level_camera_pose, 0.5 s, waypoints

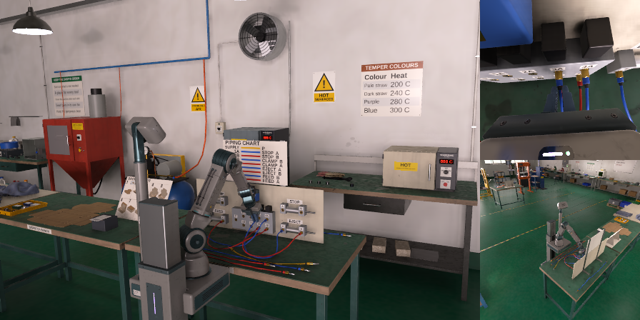R 68 694 2190, 24 88 42, 87 0 -50, 9. Base. Camera 1625, 0 16 99, 100 3 0
R517673797524588542587500450009 B500500500

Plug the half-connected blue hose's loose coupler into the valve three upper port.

R516673796525587543587500450009 B501500500
